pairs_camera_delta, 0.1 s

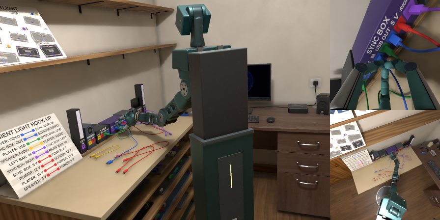R -304 120 1867, -70 54 46, 61 79 1, 2, tips 0 -11 153, 7 4 146, -7 4 146. Base. Camera 1426, -9 -96 -25

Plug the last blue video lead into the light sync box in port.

position x=-2 y=+1 z=+3 rotation rx=+0.0 ry=+0.0 rz=-0.1 grip=-2 thumb thumb_x=+0 thumb_y=+2 thumb_z=+0 index index_x=-13 index_y=-7 index_z=-9 middle middle_x=+14 middle_y=-8 middle_z=-10 | base forward=+0 left=+0 turn_left=+0.0
